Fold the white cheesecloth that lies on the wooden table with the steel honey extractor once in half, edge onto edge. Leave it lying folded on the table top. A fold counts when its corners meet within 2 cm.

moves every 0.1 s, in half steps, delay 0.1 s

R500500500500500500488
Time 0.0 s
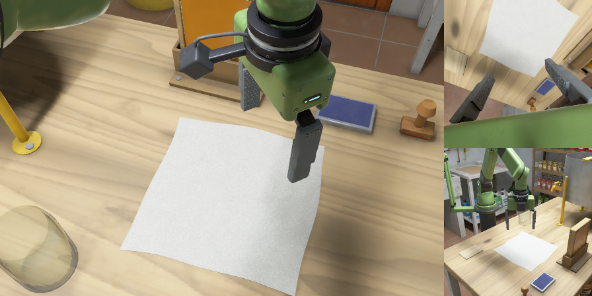C554 R515599327500600500457500590104

R484504506500506500500
R460512517500516500500
R434524530500526500500
R416536537500534500500
R408546540500538500500
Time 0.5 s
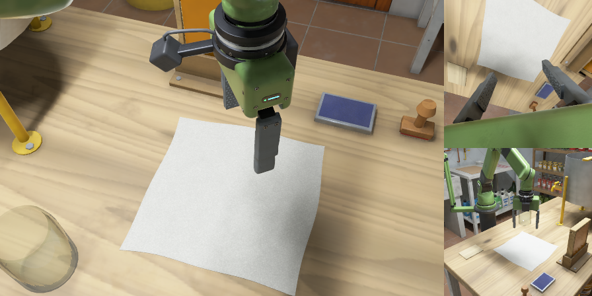C554 R506603332500600500469500595092

R411552537500540500500
R419558534500540500500
R427564531502540501500
R438568527502538501500
R449568521502536501500
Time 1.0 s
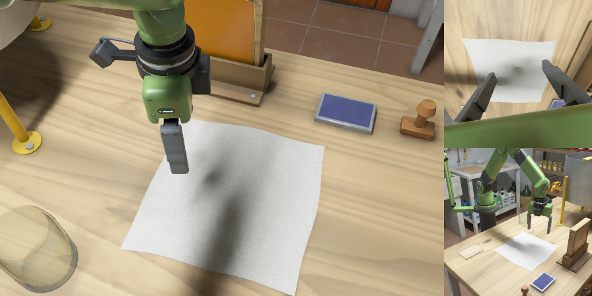C554 R485617341500600500504500600092

R460560515500532500500
R473548512500526500500
R483532508502516501500
hold
R500502500500502500500
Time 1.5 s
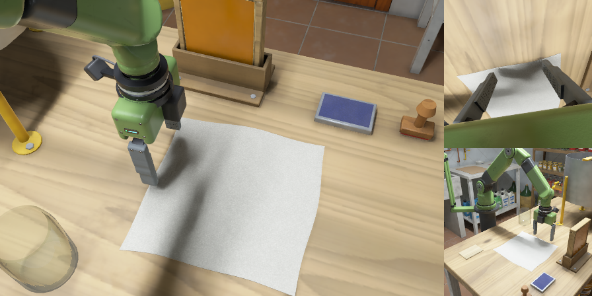C554 R477630344500600500526500597092

R500500500
hold
hold
R500504500
R502508501
R502512501
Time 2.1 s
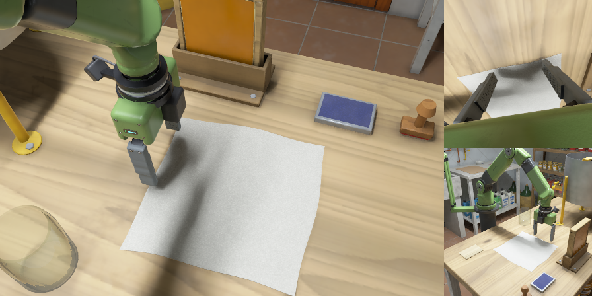C554 R477630344500600500527500596092

R502512501
R500510500
R500510500
R500512500
R500514500
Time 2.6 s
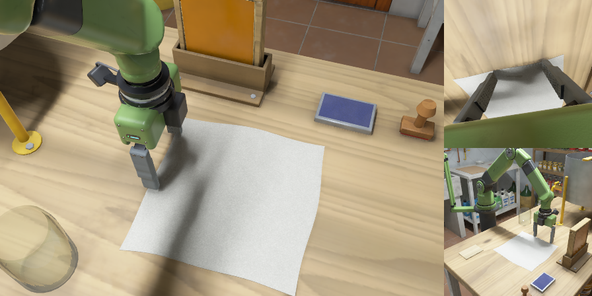C554 R477633344500600500527500596092

R500512500
R500512500
R500512500
R500500500
hold
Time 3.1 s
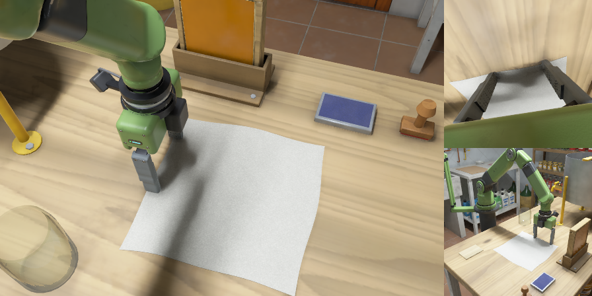C554 R477635344500600500526500596092

hold
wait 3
R500504500
R500506500500500500490
R500508500500500500490
R500510500500500500490
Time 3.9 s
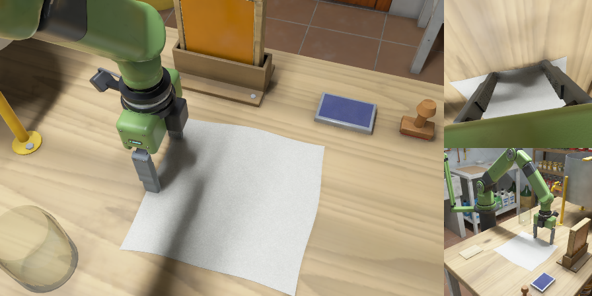C554 R477635344500600500526500596092

R498508499500500500491
R498508499500500500490
R500508500500500500491
R500508500500500500490
hold
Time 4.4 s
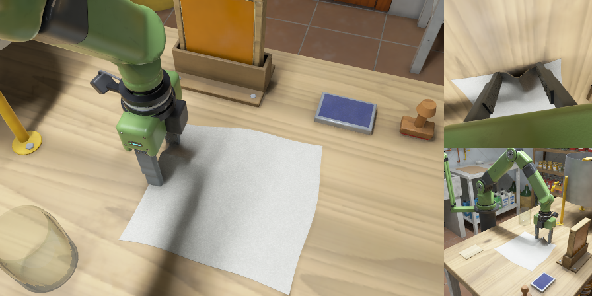C554 R477637344501600500526500596066

R498506499500500500497
hold
hold
R500504500499500502513
R500504500499500502518
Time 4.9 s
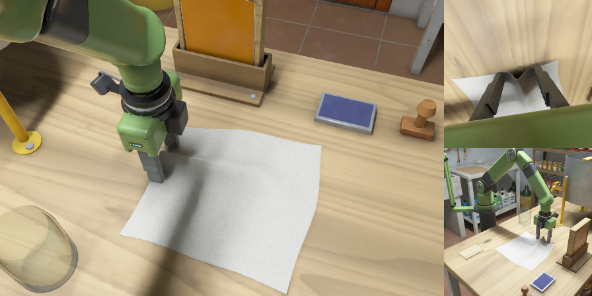C554 R477637344501600500526500596058

R500502500
hold
R499504497500500500500
R499504497
R499496497
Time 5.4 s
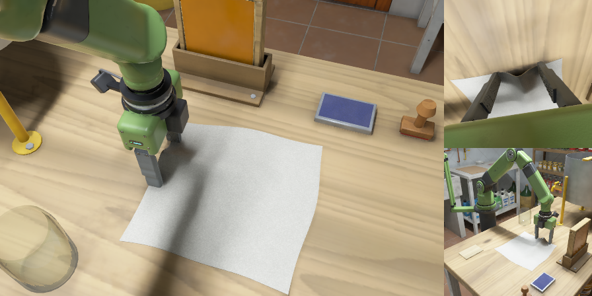C554 R477636344500600500526500596075

R498488499
R495480502
R489478504
R481484505
R477492507
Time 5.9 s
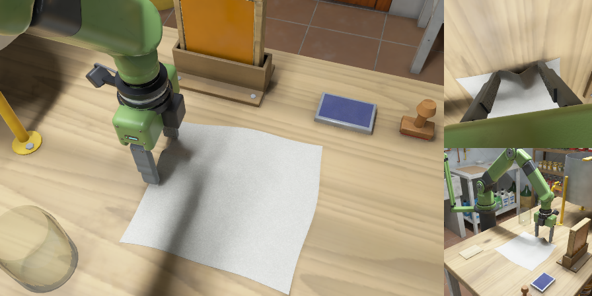C554 R476633344500600500526500596076

R482496505
hold
hold
hold
R500498500495484498496
R500496500488466493488
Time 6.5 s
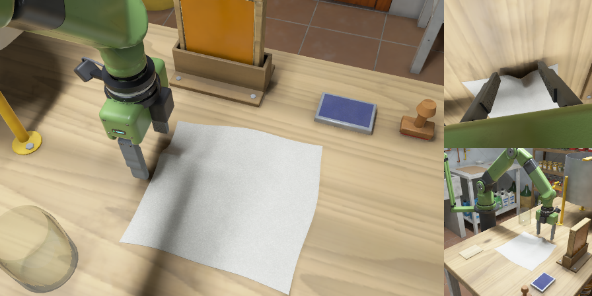C554 R473632345500600500526500596076

R500496500481446489500
R503496499475436487481
R505496498474432484500
R508498497474430484492
R510500498476432485500
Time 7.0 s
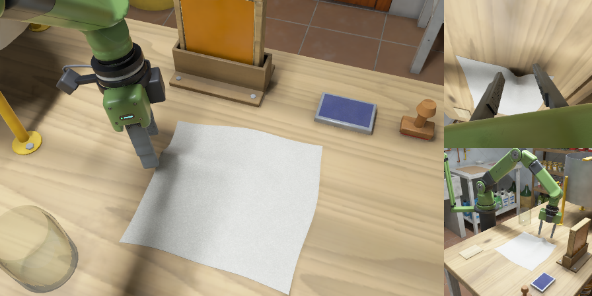C554 R473631345513598486481517597056

R512502497474430484496
R514502498474430484500
R515504496473430486500
R517506496475434487500
R519508497478438486500
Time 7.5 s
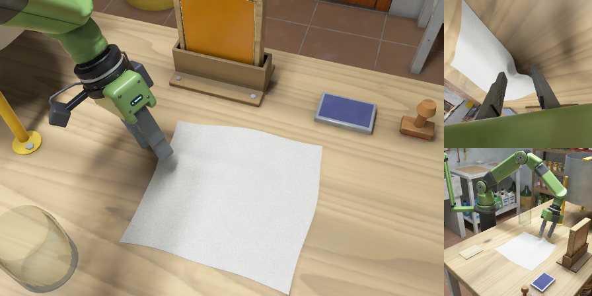C554 R477631344537591480434541563046

R517508496481444487500
R517506496484456491500
R517504496491476496500
R519504495496490498500
R521502496
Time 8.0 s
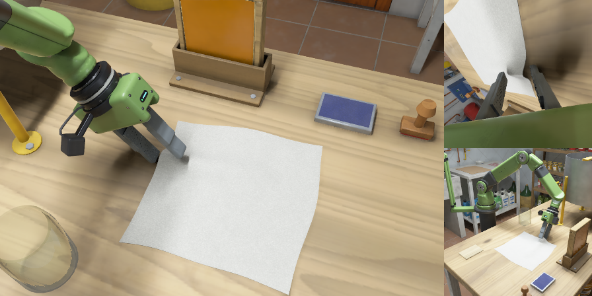C554 R481633343553584485419555523046

R521500496
R522500505
R521500516
R519500530
R517500540
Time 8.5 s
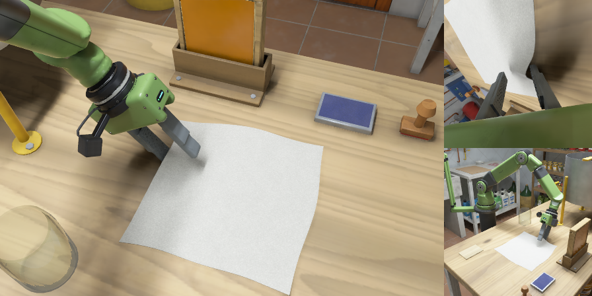C554 R486633344553584486419555522046

R517500545
R515502541500500500486
R508502527
R501502512501500498474
R497504503
